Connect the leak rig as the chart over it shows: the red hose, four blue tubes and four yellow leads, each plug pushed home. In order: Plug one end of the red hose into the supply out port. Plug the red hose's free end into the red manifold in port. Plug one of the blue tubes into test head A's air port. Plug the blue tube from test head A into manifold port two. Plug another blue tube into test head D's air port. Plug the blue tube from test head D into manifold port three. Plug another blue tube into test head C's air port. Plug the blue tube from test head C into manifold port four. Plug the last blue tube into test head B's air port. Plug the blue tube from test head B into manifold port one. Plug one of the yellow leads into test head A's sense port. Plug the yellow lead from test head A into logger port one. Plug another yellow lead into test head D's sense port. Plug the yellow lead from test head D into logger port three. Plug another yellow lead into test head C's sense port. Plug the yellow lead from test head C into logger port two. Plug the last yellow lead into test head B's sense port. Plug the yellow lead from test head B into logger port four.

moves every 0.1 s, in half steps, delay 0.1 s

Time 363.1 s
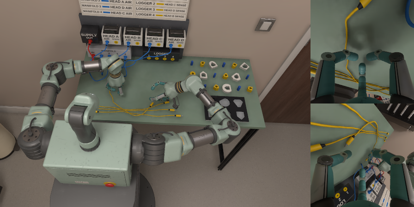C558 R512772435424564510437423511059t500462647i532519646m468519646e589738366 L459787452500600499552501585020t500518632i515491632m485491632e392725428

L541474469t500501501i502499502m498499502
L546478467t500499500i499501500m501500500
L537482470t500500501i501499501m499499501
L522490479t500500501
hold
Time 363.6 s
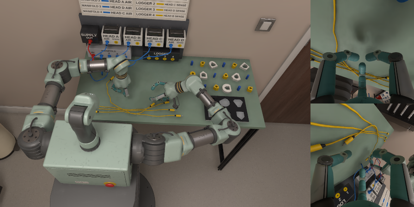C558 R512772435424564510437423511059t500462647i532519646m468519646e589738366 L468782445500600499552501585018t500517632i514492632m486492632e399722429

hold
L498498498
hold
L492496497500510500500
L475496493500524500500
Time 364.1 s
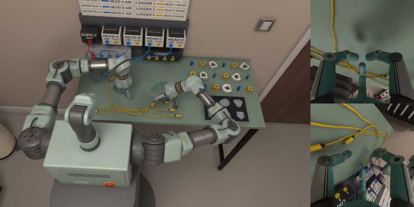C558 R511772435424564510436424511059t500462647i532519646m468519646e589738366 L469782445500600499552501586019t500517633i515491632m485491632e400722429

L461496490500538500500
L450498490500544498500
L448498488500546498500
L448498488500546500500
L450496488500546500500
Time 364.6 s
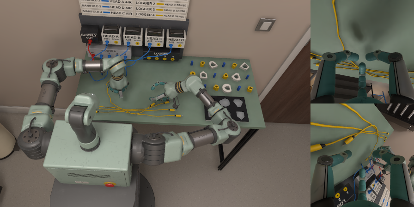C558 R511772435424564510437423511059t500462647i532519646m468519646e589738366 L462782443500600499572501569019t500517633i515491632m485491632e392720429

L452496487500546500500
L452498487500546500500
L450500490500546500500
L459498491500538500500
L475498493500524500500
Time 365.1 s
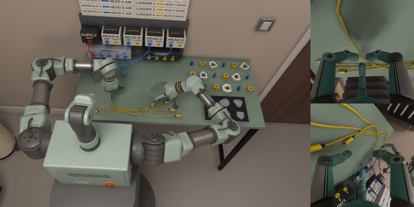C558 R512772435424564510437423511059t500462647i532519646m468519646e589738366 L453782441500600499590501544019t500517633i515491632m485491632e382717428

L489498495
hold
hold
hold
L496518496500506500500
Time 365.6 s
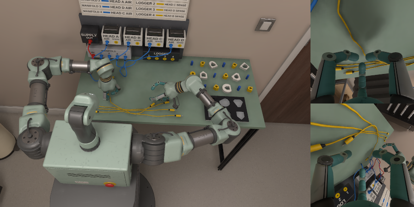C558 R512772435424564510437423511059t500462647i532519646m468519646e589738366 L449782440500600499595501530019t500517633i515491632m485491632e379716427

L493538495500512500500e500534498
L493550495500516500500
L494546497500516500500
L496538498
L496528498500506500500
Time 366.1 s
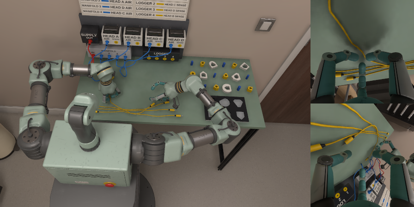C558 R512772435424564510436424511059t500462647i532519646m468519646e589738366 L448789440499600499597501523019t500517633i515491632m485491632e379721427

L498516498
L498506498
hold
Lt500496500i497502500m503502500
Li496502500
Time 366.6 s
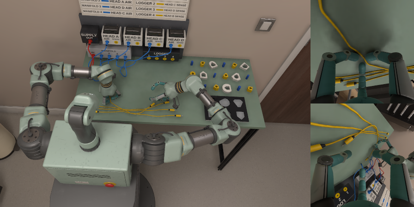C558 R512772435424564510437423511059t500462647i532519646m468519646e589738366 L448793440499600499598501520018t500517632i515491632m485491632e379724427

Lt500496500m504502500
Lt500496501i496502501m504502501
Li497502501m504502501
Lt500496501i496502501m504502501
Lt500495500i496503500m504503500
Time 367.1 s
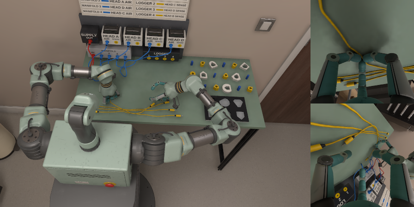C558 R512772435424564510437423511059t500462647i532519646m468519646e589738366 L448793440499600499598501520006t500510633i510494633m491494633e379724427

Lt500495500i495503500m505503500
Lt500497499i495503499
Lt500500499i494504499m501501499
Lt500496497i496503496m504503496
Lt500494496i494504495m507504495
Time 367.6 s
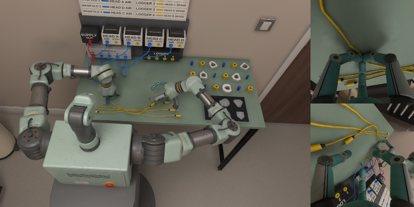C558 R511772435424564510436423511059t500462647i532519646m468519646e589738366 L448792440499600499598501520002t500509634i507496634m492495634e379723427

hold
hold
L500490498
L500478498
L504462496
L507452493
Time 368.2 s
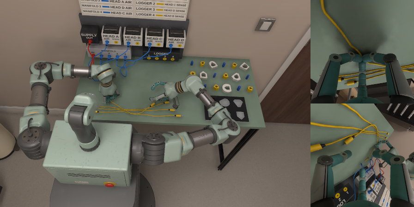C558 R512772435424564510437423511059t500462647i532519646m468519646e589738366 L448792440499600499598501520001t500508634i507496634m492495634e379723427

L509446491
L511444491
L507458491
hold
hold
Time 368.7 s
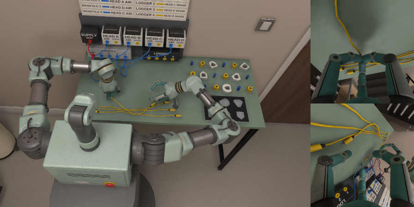C558 R512772435424564510437423511059t500462647i532519646m468519646e589738366 L450781438499600499598501520001t500508634i507496634m492496634e381716428

hold
hold
hold
hold
L500478498500496500500
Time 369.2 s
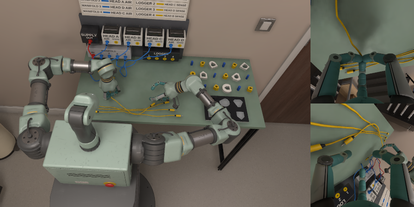C558 R512772435424564510437423511059t500462647i532519646m468519646e589738366 L450781438499600499598501520001t500508634i507496634m492496634e381715428

L500456498500492500500
L502438500502482500500
L504434500502472500500
L506432501500464500500
L506430503500458500500
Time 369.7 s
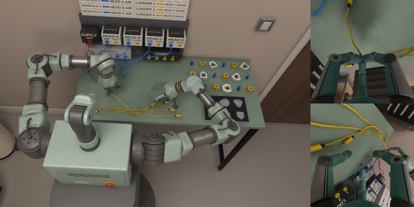C558 R512772435424564510437423511059t500462647i532519646m468519646e589738366 L451772439499600500596501529001t500508634i507496634m492496634e381710428

L507430505500454500500
L509428505500454500500
L511428505500454500500
L510428503500454500500
L510428503500452500500
